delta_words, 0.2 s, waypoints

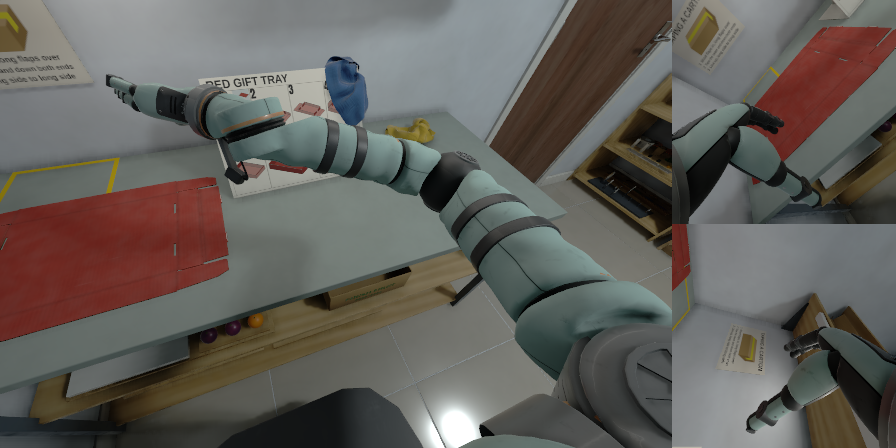R -255 202 394, -47 32 82, -84 -44 -32, 81, tips 13 -10 103, 18 89 104, 3 90 105. L -479 365 39, 0 100 0, 34 0 -94, 81, tips 13 10 103, 18 -89 104, 3 -89 105. Base. Head -20 42. Camera 1324, 5 78 63, 100 -6 0

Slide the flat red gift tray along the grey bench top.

R left 2 down 51 near 17 tipnear 24 cw 5 tipright 5t500500500i500500500m500500500 L right 0 tipaway 0 B500500500
